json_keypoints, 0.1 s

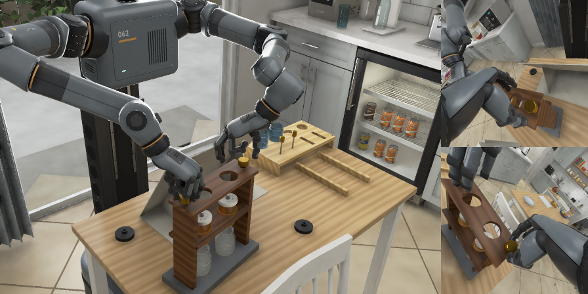R 592 -200 309, -1 -1 -100, 85 53 -1, 13, tips 16 26 123, 25 66 124, 6 45 64, -14 43 56. L 561 2 331, 0 0 -100, 56 83 0, 70, tips 17 -4 124, 27 -89 125, 6 -91 125, -13 -40 67. Base. Camera 1259 -703 937, -64 58 -51, 66 75 3
{"right": {"points": [593.2, -199.2, 428.7, 578.7, -208.7, 308.9, 606.3, -191.5, 308.6], "thumb": [16.2, 26.2, 123.0], "index": [25.2, 65.5, 124.3], "middle": [5.6, 44.9, 63.5], "ring": [-13.6, 42.8, 56.2]}, "left": {"points": [560.5, 2.1, 451.2, 585.6, 39.8, 331.3, 535.4, -35.0, 331.1], "thumb": [16.8, -3.5, 123.7], "index": [27.4, -88.8, 124.6], "middle": [5.6, -91.4, 124.7], "ring": [-13.1, -39.9, 66.6]}, "base": [0.0, 0.0, 0.000]}

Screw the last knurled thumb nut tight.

{"right": {"points": [593.5, -199.0, 428.7, 584.2, -205.2, 308.8, 601.2, -194.6, 308.6], "thumb": [20.2, 40.2, 120.0], "index": [24.2, 50.7, 119.5], "middle": [5.6, 45.0, 63.4], "ring": [-13.5, 42.8, 56.1]}, "left": {"points": [559.6, 6.0, 451.1, 576.9, 39.7, 331.2, 542.3, -27.1, 331.0], "thumb": [16.8, -11.2, 123.8], "index": [26.4, -83.8, 124.6], "middle": [5.6, -81.4, 124.7], "ring": [-13.3, -39.9, 66.1]}}
